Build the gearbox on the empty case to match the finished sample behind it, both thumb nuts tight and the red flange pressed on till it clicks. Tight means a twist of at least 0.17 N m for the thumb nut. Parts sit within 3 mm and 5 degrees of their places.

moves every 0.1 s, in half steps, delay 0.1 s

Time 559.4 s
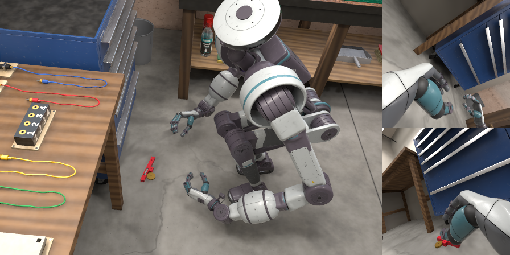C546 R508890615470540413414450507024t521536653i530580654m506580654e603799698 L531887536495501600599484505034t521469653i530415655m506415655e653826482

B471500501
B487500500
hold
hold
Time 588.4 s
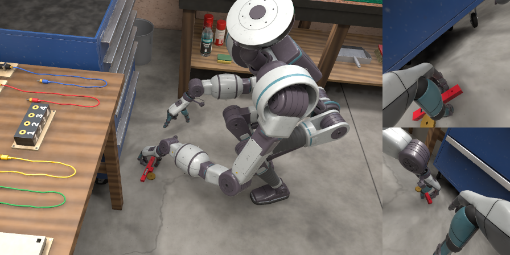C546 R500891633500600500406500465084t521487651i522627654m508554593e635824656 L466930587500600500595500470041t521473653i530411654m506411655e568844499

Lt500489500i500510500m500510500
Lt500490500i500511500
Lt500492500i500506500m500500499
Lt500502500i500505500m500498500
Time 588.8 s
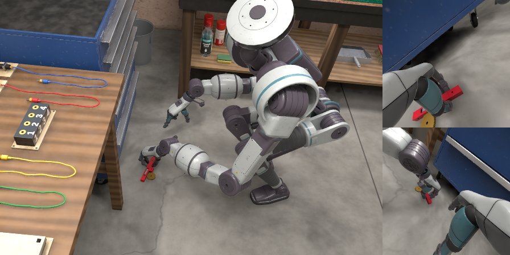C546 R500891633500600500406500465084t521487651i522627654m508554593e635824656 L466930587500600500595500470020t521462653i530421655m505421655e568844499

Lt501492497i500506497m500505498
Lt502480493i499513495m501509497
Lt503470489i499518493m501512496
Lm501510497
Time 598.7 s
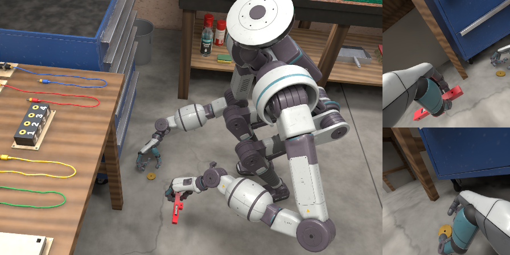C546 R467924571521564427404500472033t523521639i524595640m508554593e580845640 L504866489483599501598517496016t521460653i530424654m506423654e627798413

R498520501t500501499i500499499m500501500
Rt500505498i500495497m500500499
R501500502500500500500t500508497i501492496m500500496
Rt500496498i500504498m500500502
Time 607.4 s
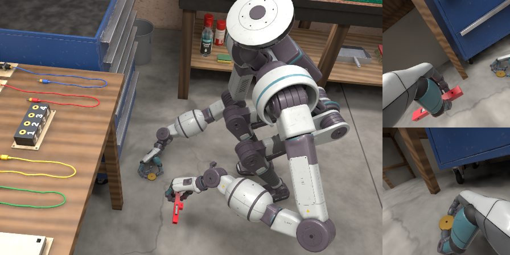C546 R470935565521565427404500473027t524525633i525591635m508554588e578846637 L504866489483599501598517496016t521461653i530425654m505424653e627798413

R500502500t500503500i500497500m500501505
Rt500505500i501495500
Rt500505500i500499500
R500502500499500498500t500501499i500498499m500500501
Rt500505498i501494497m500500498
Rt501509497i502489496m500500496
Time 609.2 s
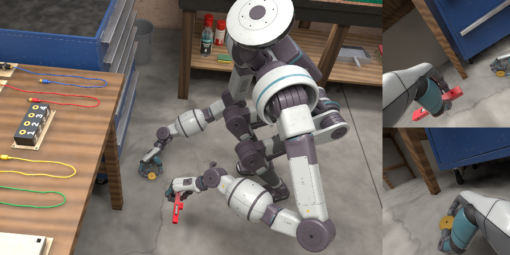C546 R470933565521564426404500473023t524528633i525588635m509555580e578846637 L504866489483599501598517496016t521461653i530425654m505424653e627798413

Rt500505499
Rt501506499i501493498
Rt501508498i501492497
R500498500501500502500t501510497i501490497
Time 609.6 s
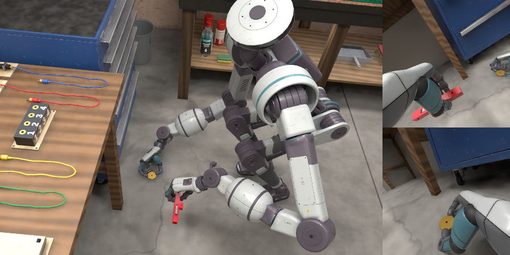C546 R470932565521564426404500473024t524528633i525589635m509556578e579845638 L504866489483599501598517496016t521461653i530425654m505424653e627798413

R498496501514500504500t501511497
R498494501527500509500i501489497
R497490500534500511500 Lt502473490m501510495
R499488498537500511500
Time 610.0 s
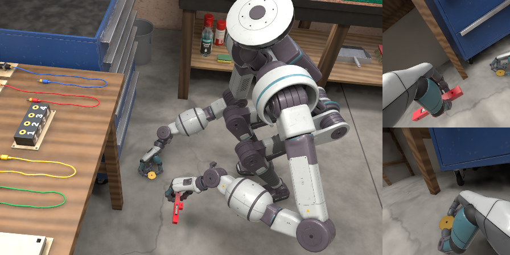C546 R469932566519571433404500473024t524528633i525588635m509556578e580845640 L504866489483599501598517496016t521461653i530425654m505424653e627798413

R500488497537500511500
R500488497537500511500
R500488497537500511500e527506470
R500490497537500511500e521504475
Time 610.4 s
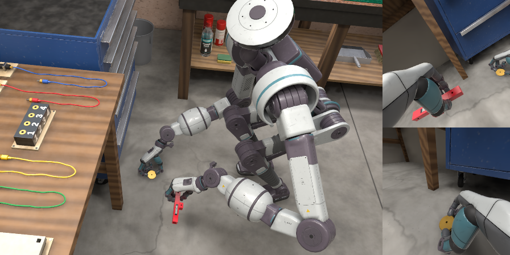C546 R469930566513587453404500473024t524528633i525588635m509556578e586845640 L504866489483599501598517496016t521461652i530424654m505424653e627798413

R502494499537500511500e517504476
R500496497537500511500e513504472
R499498498537500511500e510504471
R500498497536500510500e507504471
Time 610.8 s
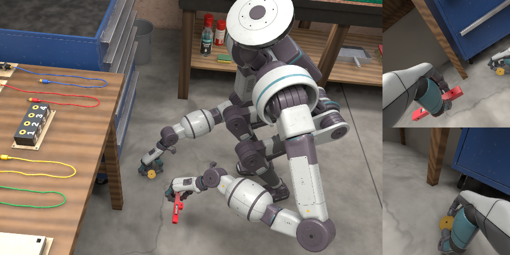C546 R469929567506597477404500473024t524528633i525588635m509556578e589846635 L504866489483599501598517496016t521460652i530424654m505424653e627798413

R502498496537500508500e504506473
R500498497539500510500e498506476
R499498496539498510500e495504478
R500498497537498511500e491502482
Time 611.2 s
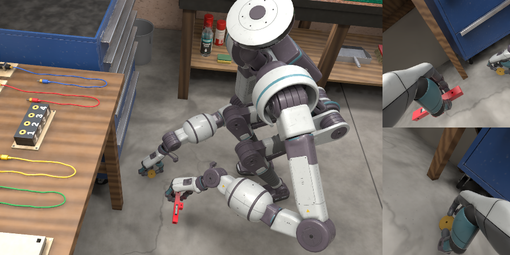C546 R469929568499600502404500473024t524528633i525588635m509556578e590846630 L504866489483599501598517496016t521460652i530424654m505424653e627798413

R502500496537500511500e484502487
R503500497539500510500e478504492
R500500497539500510500e469504494
R499500498539500510500e463504496
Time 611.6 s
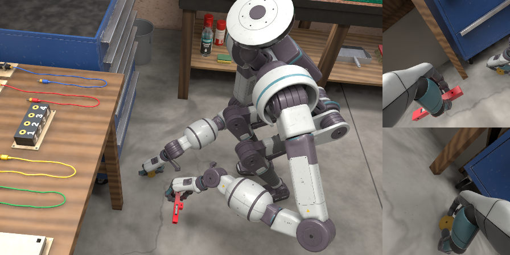C546 R469929568492596528404500473024t524528633i525588635m509556578e587847627 L504866489483599501598517496016t521460652i530424654m505424653e627798413

R500500497537500511500e459502497
R500500497536500510500e455502495
R500500497537500508500e449500494
R500500497537500508500e447500489
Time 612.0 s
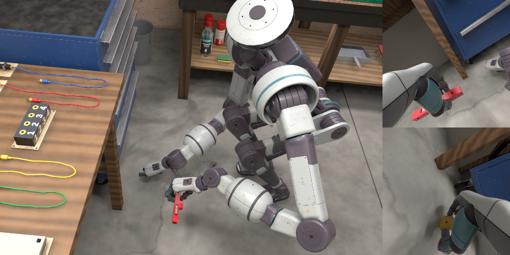C546 R468928569485585551404499473024t524528633i525588635m509556578e580848627 L504866489483599501598517496016t521460652i530424654m505424653e627798413

R502500499537500511500
R502500499533500509500
R500500497522500505500
hold
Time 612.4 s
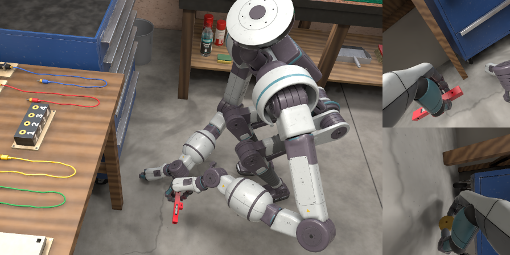C546 R468928569480568571404499473024t525528633i525588635m509556578e572848623 L504866489483599501598517496016t521460652i530424654m505424653e627798413

hold
hold
R500500500
R500506500502500499500
R500508500
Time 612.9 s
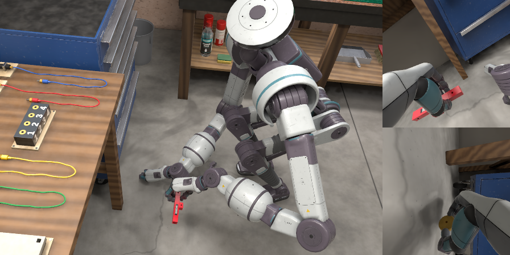C546 R468928569479565573404500473024t525528633i525588635m509556578e571848621 L504866489483599501598517496016t521460652i530424654m505424653e627798413

R500508500
R501506502
R500508500
R500508500
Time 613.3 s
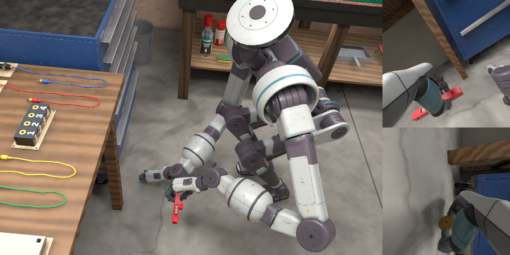C546 R468929569479564574404500473024t525528633i525588635m509556578e571848620 L504866489483599501598517496016t521460652i530424654m505424653e627798413

R500506500
R501498502
hold
hold
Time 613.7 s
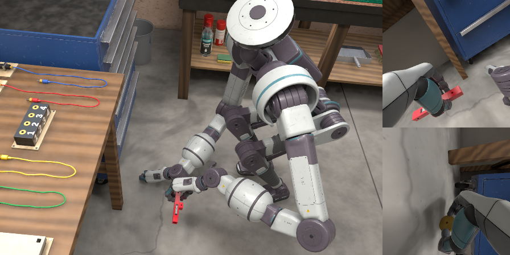C546 R468930569479564574404500473023t524528634i525587635m509556578e571848620 L504866489483599501598517496016t521460652i530424654m505424653e627798413

hold
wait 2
R500500497t502509497i501494498
Rt501507497i500495498
R500502500t501506498i500497499
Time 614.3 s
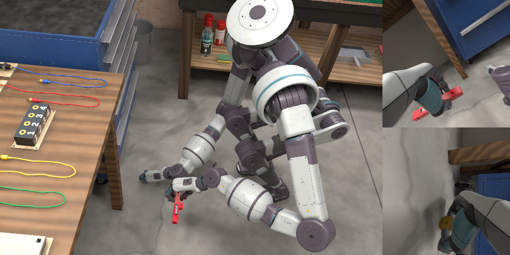C546 R468930569479564574404500473023t525528634i525587635m509556578e571848620 L504866489483599501598517496016t521460652i530424654m505424653e627798413

R500502500t500504498i500497499
R500502497i500498499
R502504493501500502500t501503499i500498500m500499501
R502504493i500498500m500499502
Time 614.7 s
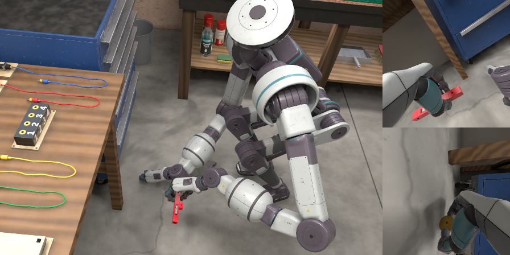C546 R468930569479564574404500473024t525528634i525588635m509556578e571848619 L504866489483599501598517496016t521460652i530424654m505424653e627798413

R502504493501500502500t501502499i500498500m500499503
R502504493503500500500m500500503
R502506493m500500503
R502506493503500500500
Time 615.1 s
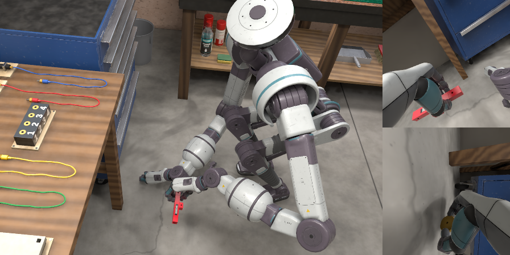C546 R469930567479563575404500473023t525528633i525588635m509555582e570848617 L504866489483599501598517496016t521460652i530424654m505424653e627798413

R501504494m500500502
R502504496
R502506496501500502500t500502499i500499499
R501506494503500500500
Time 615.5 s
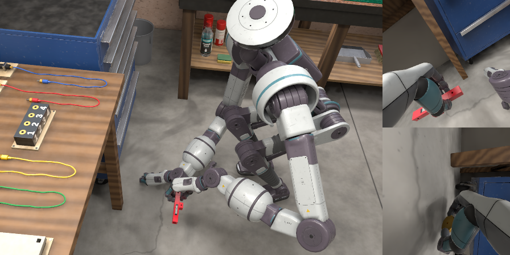C546 R469931566479562575404500473023t525528633i525588635m509555584e570848616 L504866489483599501598517496016t521460652i530424654m505424653e627798413

R501506494503500500500m500499501
R501504494i500498500
R502504496501500502500
R500502497t499501500i500498500 Lt503474491i500516494m501510496
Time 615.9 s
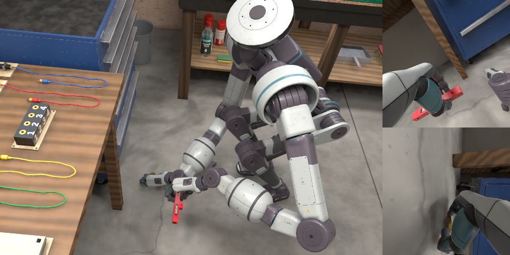C546 R469933565478561576404500473021t525529633i525588635m509554585e569848614 L504866489483599501598517496016t521460652i530424654m505424653e627798413

hold
Rt499501500
Rt499501500i500498500
hold
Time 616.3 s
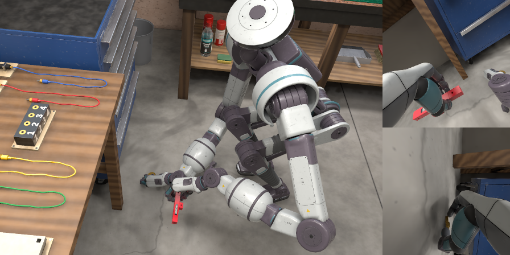C546 R469933565478560577404499473020t525530633i525586635m509554585e569848614 L504866489483599501598517496016t521461653i531425654m506423654e627798413

Rt500499500i500501500m500500502
Rt499496501i499505501m500500506
Rt499493502i499507502m500500507
Rt499494502m500500506
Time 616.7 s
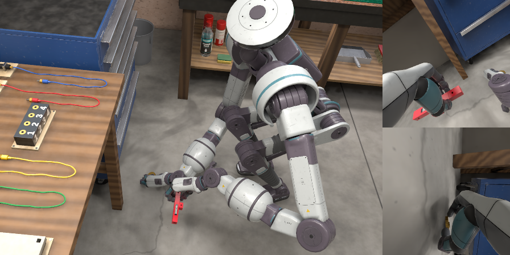C546 R469933565478560577404499473022t525529633i525588635m509554587e569848614 L504866489483599501598517496016t521461653i531425654m506423654e627798413

hold
Rt500499500i500501500
hold
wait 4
R500494497
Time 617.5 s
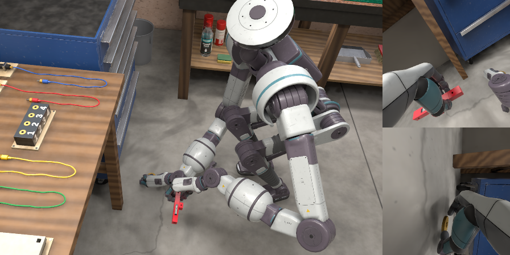C546 R469933565478560577404499473030t524523635i524593637m509554593e569848614 L504866489483599501598517496016t521461653i531425654m506423654e627798413

R502486493
R502482490
R502484490
R501486494493500498500
